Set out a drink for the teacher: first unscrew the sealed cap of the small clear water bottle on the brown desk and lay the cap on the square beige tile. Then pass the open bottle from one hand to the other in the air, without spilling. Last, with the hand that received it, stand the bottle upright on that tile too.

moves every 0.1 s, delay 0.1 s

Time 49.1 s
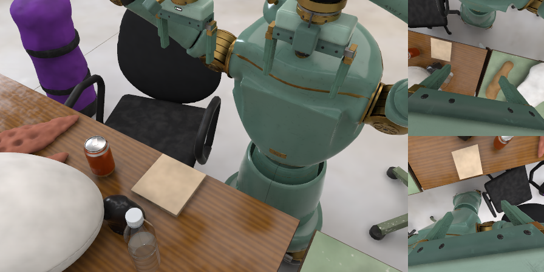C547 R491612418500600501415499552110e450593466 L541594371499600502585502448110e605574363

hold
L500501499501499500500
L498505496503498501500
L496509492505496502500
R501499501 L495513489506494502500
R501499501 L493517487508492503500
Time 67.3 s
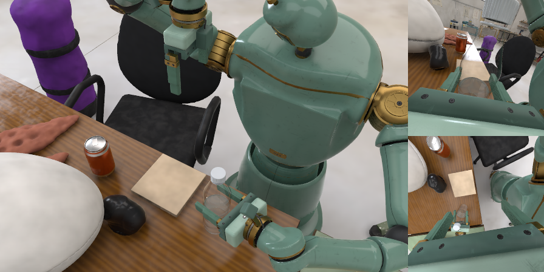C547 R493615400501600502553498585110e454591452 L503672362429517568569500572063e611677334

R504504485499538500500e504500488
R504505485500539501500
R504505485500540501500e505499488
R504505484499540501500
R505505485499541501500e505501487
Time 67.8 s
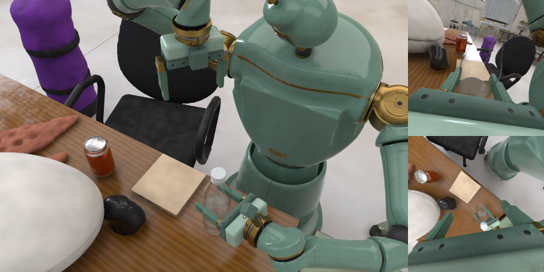C547 R494617391501600501597499526110e456591445 L503672362429517568569500572063e611677334

R505506484499541500500
R505506484500541500500e505501488
R505506485500541501500
R506506486499541501500e506501488
R506507485499540501500
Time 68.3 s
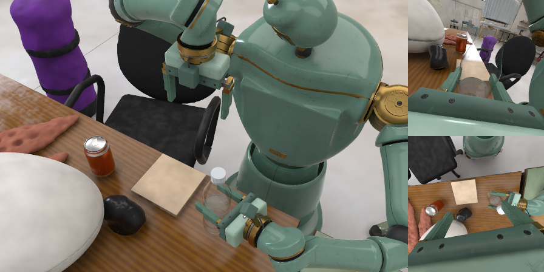C547 R498621382500600500582500443110e460592436 L503672362429517568569501572063e611677333

R505508485500540500500e505502488
R506507485499539500500
R506507487499539501500
R505508487500538501500e506502489
R505507487500536500500
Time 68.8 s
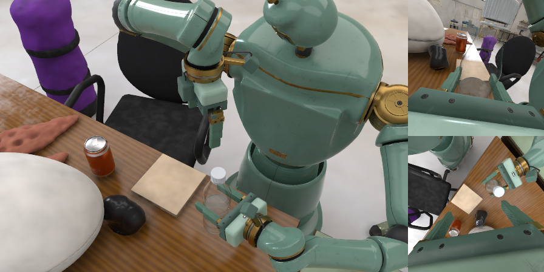C547 R501626374499600501522501402110e462593429 L503672362429517568569500572063e611677334

R506507488499535500500e506502490
R506507488499534501500
R506507489499533501500
R506507490499531500500e504503492
R505507490499530500500
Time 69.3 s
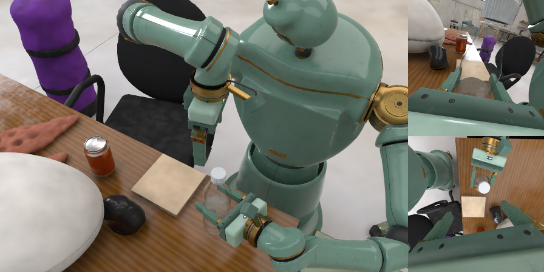C547 R504630367498600501459500409110e465595424 L503672362429517568569500572063e611677334

R505506491500528500500
R505506492500526500500e504502493
R505505492499524500500
R504505493499522500500
R504505494500520500500
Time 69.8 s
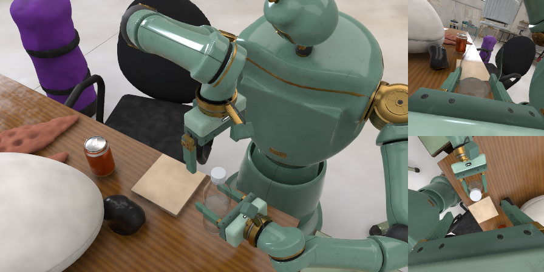C547 R506634361499600501421499439110e468596420 L503672362429517568569500572063e611677334

R504504494500518500500e504501496
R504503496499516500500
R503503497499514500500
R502503497500512500500
R502502497500509500500
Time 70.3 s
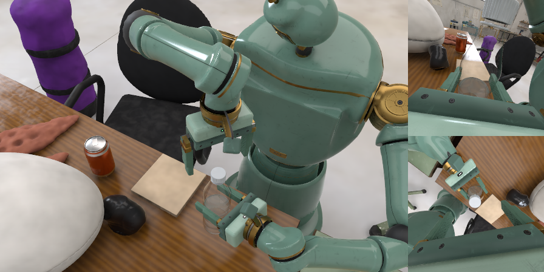C547 R508636358499600501406499465110e469598417 L503672362429517568569500572063e611677334

R502501498500506500500
R501500499500504500500
R501500500499503500500
hold
R500499501500500500500
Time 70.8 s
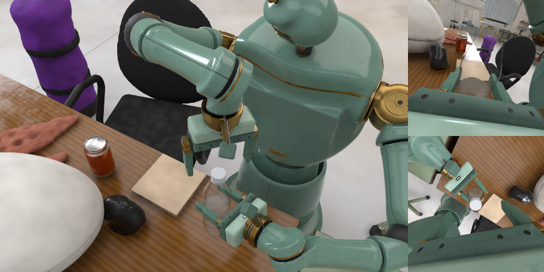C547 R508637357499600500404499472110e469598417 L503672362429517568569500572063e611677334

hold
hold
hold
hold
R501499502
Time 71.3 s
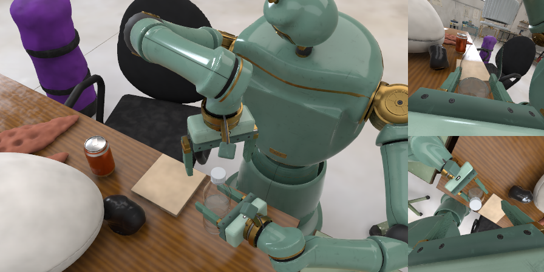C547 R508637357499600501404499472110e469598417 L503672362429517568569500572063e611677334

hold
hold
R501502501500500500474
R501506501500500500462
R500511500
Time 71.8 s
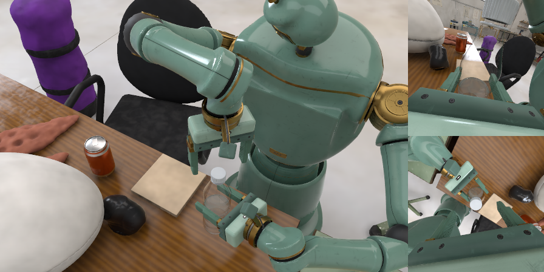C547 R508638358499600501404499472072e469599417 L503672362429517568569500572063e611677334

R500514499500500500489
R500515500e495506499
R501514501500500500489 Le500501499
R501511502
R499510501
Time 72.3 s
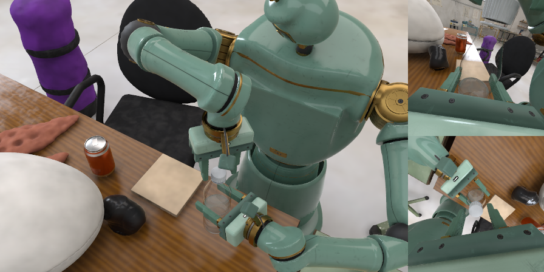C547 R509646358499600501404499472050e466603415 L503672362429517568569500572063e611677334

hold
hold
hold
R501500500500500500460
R501500500499500500460
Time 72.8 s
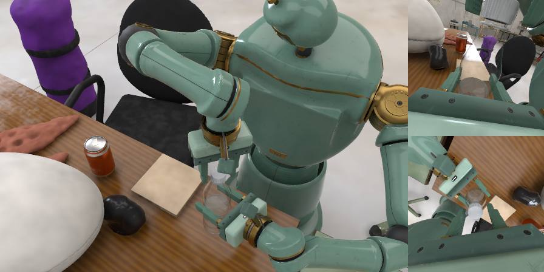C547 R508647358499600501404499472050e466604415 L503672362429517568569500572063e611677334

R500499501499500500460
R500499501
hold
R500499500500500500470
hold
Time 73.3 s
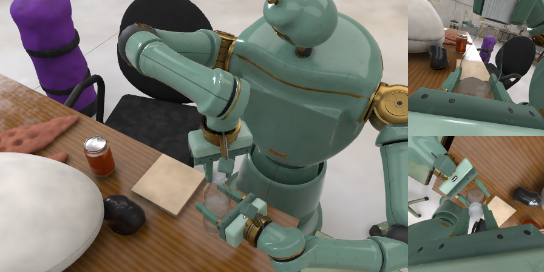C547 R508647358499600500404499472030e465604415 L503672361429517568569500572063e611677334

hold
hold
hold
R501500501500497500500
R501500501500493500500
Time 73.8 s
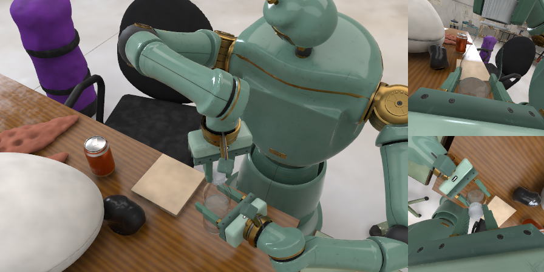C547 R508647357499600500404499471030e465604416 L503672361429517568569500573063e611677334

R501500501500489500500
R501501500500485500500
R501501500500482500500
R501501500500479500500
R500501501500478500500
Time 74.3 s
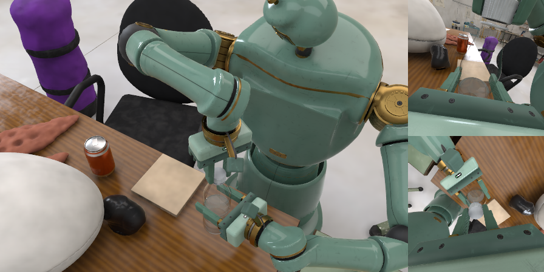C547 R508647358499600500414499448030e466603416 L503672361427517567568500573063e612677334

R500500501500478500500
R500500500500479500500
R501500500500479500500
R501500500500480500500
R500500501500481500500
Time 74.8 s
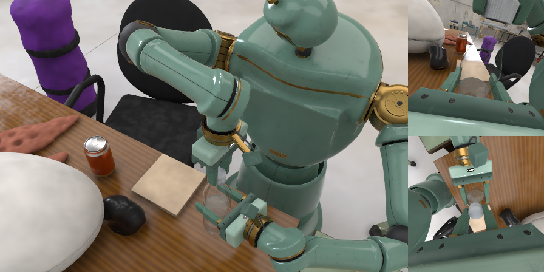C547 R509647358499600500441499419030e466603416 L503672361429517568569500572063e612677334

R500500501500481500500
R500499501500480500500
R501500501500480500500
R501500501500481500500
R501500501500481500500
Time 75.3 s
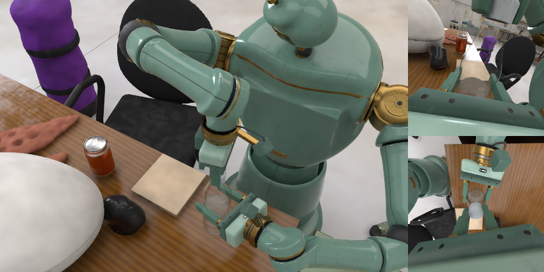C547 R508647358499600499474499403030e466602416 L503672362429517568569501572063e612677334

R501500500501481500500
R500500500501481500500
R500500501500481500500
R500500501500480500500
R501499500500481500500
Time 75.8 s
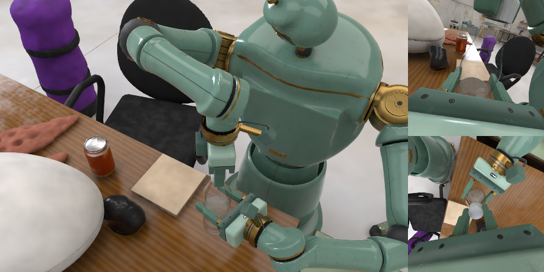C547 R508647358500600499511499401030e466601417 L503672362429517568569500572063e612677334

R501499500500481500500 L500499501500500500500
R500500501500481500500
R500500501500481500500 L500500501
R500500501500481500500
R500500500500481501500
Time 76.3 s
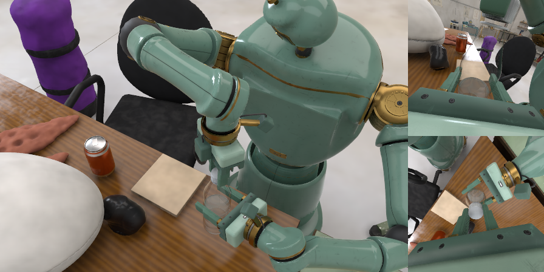C547 R508647358500600499546499411030e467601417 L503672362429517568569501572063e612677334

R500500500500482500500
R500500501500489500500
R500500501
hold
hold
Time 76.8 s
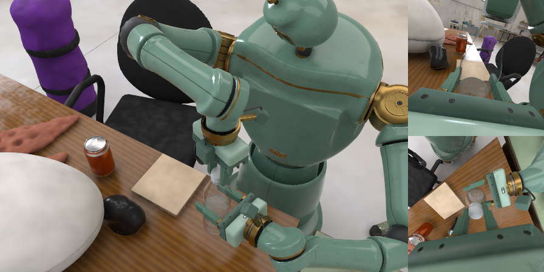C547 R508646358500600499561499420030e467600417 L503672362429517568569501572063e612677334

R500500500500494500500
R500500500500488500500
R500499501500484501500
R500499501500481501500
R500499501500481500500
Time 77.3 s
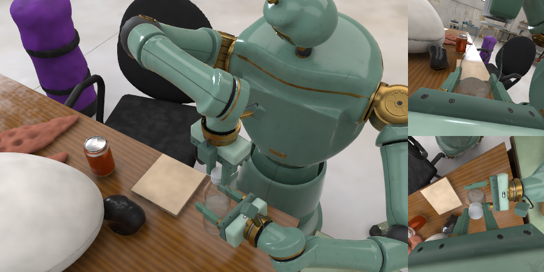C547 R508646358501600499577499436030e467600417 L503672362429517568569501572063e612677334

R500499501500481500500
R500499501500481501500
R500499501500481501500
R500499501500481500500
R500499501500480500500
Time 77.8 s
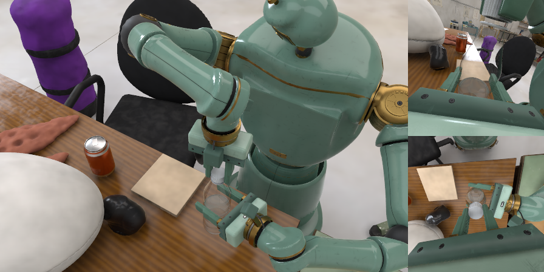C547 R507646358501600499594499465030e467600417 L503672362429517568569501572063e611677334

R500500500500481501500
R500500500500481501500
R500500500500481500500
R500499500499481500500
R500500500499481501500
